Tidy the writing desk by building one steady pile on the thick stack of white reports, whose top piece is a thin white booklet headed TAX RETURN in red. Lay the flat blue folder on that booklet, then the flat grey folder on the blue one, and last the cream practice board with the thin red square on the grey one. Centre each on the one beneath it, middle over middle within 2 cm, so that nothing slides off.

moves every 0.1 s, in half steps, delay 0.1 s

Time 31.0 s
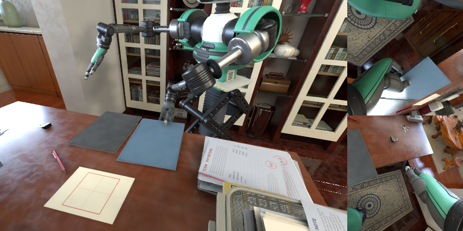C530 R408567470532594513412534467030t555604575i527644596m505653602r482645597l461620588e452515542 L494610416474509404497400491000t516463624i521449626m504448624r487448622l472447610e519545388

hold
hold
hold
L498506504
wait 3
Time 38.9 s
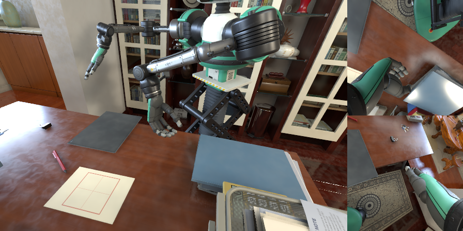C530 R408567470532594513412534467030t555604575i527644596m505653602r482645597l461621588e452515542 L505583372573545449537411475031t515476624i521430626m504430625r488429622l473427609e542508352

L462516559496536493500e454488532
L462514562494538494500
L462514562494538494500
L465516562494536494500
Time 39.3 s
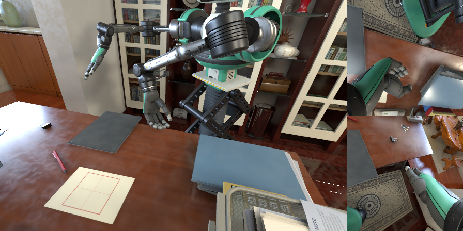C530 R408567470532594513412534467030t555604575i527644596m505653602r482645597l460621588e452515542 L497585385558538428525408470031t515476624i521430626m504430625r488429622l473427609e528509361

L464514561494536497500
L464514561494538497500
Rl500499500 L464516561496538498500
L464516561496538498500e465490551
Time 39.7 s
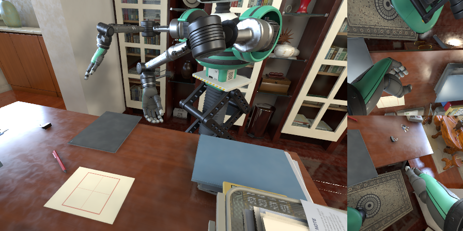C530 R408567470532594513412534467030t555604575i527644596m505653602r482645597l460621588e452515542 L489587398537533413513406470031t515476624i521430626m504430625r488429622l473427609e518512373

L464514561495538499500e465488555
Rl499504495 L465514560495538499500e472498551
L465514560497538499500e480516542
L465514560497538499500e486530536
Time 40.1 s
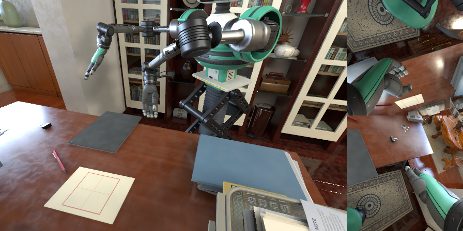C530 R408567470532594513412534467030t555604575i527644596m505653602r482645597l461619590e452515542 L481589410511529405503404471031t515476624i521430626m504430625r488429622l473427609e510514385

L465516560496538500500e490538534
L464514558497538502500e492536535
L464514558498538501500e495534535
L464514558497538499500e497534534
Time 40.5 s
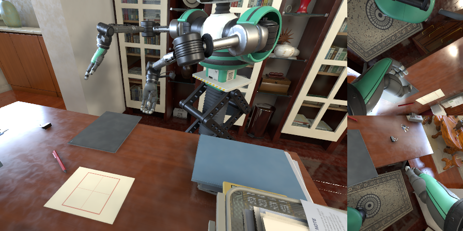C530 R408567470532594513412534467030t555604575i527644596m505653602r482645597l461620588e452515542 L472591423483526405496404474031t515476624i521430626m504430625r488429622l473427609e508523393

L466516557497538499500e499536533
L466516557498538501500e501534530
L467516554500538500500e504532528
L472528547500532500500e509538527
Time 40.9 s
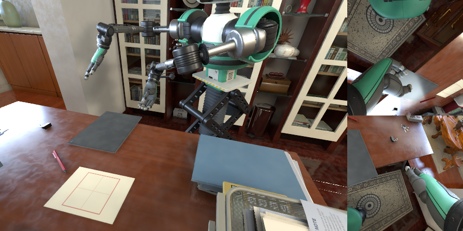C530 R408567470532594513412534467030t555604575i527644596m505653602r482645597l461620588e452515542 L464594436457525413489403478031t515476624i521430626m504430625r488429622l473427609e508532400

L475546537500526500500e515548526
L484574521500516500500e526566524
L492592507e535572524
L498566501e523548516
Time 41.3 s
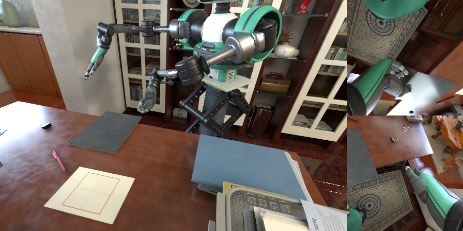C530 R408567470532594513412534467030t555604575i527644596m505653602r482645597l460621588e452515542 L460605443445525421486403480031t515476624i521430626m504430625r488429622l473427609e512543406

L499526503e509516504
L498508501
hold
hold
hold
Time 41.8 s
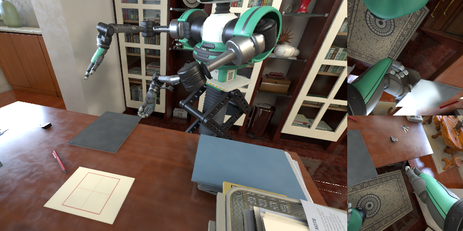C530 R408567470532594512412534467030t555604575i527644596m505653602r482645597l460621588e452515542 L460610443444525421486403480031t515476624i521430626m504430625r488429622l473427609e515549408

L482506478495502503500e508508491
L468506456491502505500e516518484
L464508449490500506500e516520484
L465508456489500509500t500498500i500504500m500503500r500503500l500503500e514516487
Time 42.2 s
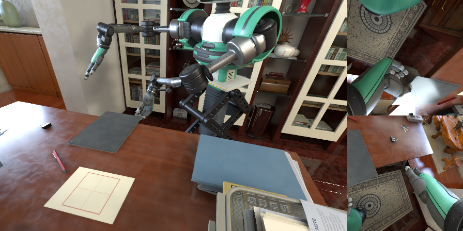C530 R408567470532594512412534467030t555604575i527644596m505653602r482645597l460621588e452515542 L456610437443520420488402484031t515476624i521430626m504430625r488429622l473427609e517551406

L466506457489500509500t500495500i500506500m500505500r500505500l500505500e515514489
L468506461490502506500r500505500l500505500e513512490
L480506477493502504500t500499500i500501500m500501500r500504500l500504500e508508491
L492506493t500495499i500504499m500502500
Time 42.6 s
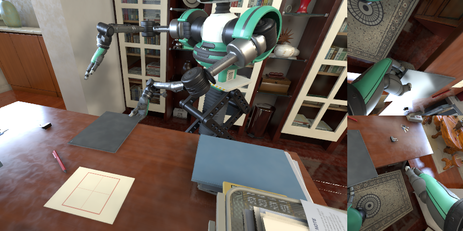C530 R408567470532594512412534467030t555604575i527644596m505653602r482645597l460621588e452515542 L450610428442510419494401492021t515472624i521436626m504434625r488434622l473432609e520554405

Lt500499500i500501500
Lt500497499i500503499r500505500l500505500
Lt501489497i500507498m501503499r500506500l500506500
Rl500499500 Lt500498501i500505500m500505500r500504500l500504500
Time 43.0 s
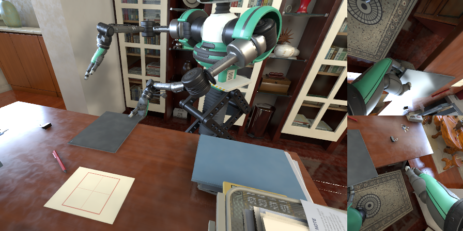C530 R408567470532594513412534467030t555604575i527644596m505653602r482645597l460621588e452515542 L450610428442510419494400492017t515469623i521438625m504436625r488438622l472436609e520555405

Lt499500501i500502501r500506500l500505500
Lt499507501i500501501m500504500r500505500l500505500
Rl499504495 L496506500t500505500i500504500m500505500r500506500
Li500505500m500505500r500505500l500505500
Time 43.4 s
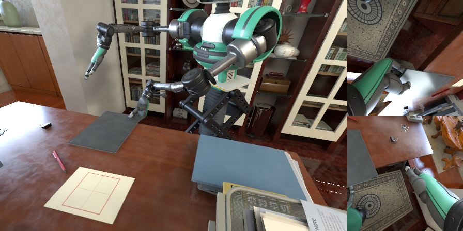C530 R408567470532594513412534467030t555604575i527644596m505653602r482645597l461618591e452515542 L450610428442510419494400492012t515469624i521443625m504441625r488445622l472443609e520555405

Li500505500m500504500l500504500
Li500505500m500505500r500501499
Lt500494499i500503499m500501499r500502499
Lt501482495i499508496m500504498r500503499
